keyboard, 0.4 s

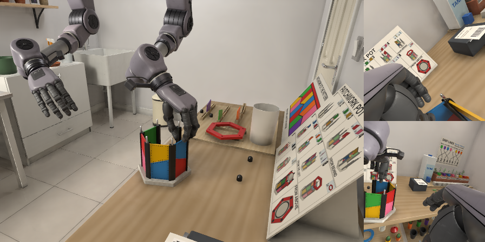R -324 243 658, 46 89 -2, 43 -24 -87, 96, tips 15 -12 123, 26 105 124, 5 106 125, -16 106 122, -40 102 103. L 3 285 574, 11 99 -5, -80 12 59, 18, tips 15 -30 124, 22 -63 125, 5 -63 125, -11 -40 66, -27 -38 59. Base. Camera 426, 1 39 92, 100 -2 0

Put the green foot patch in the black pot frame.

L> d1 r26
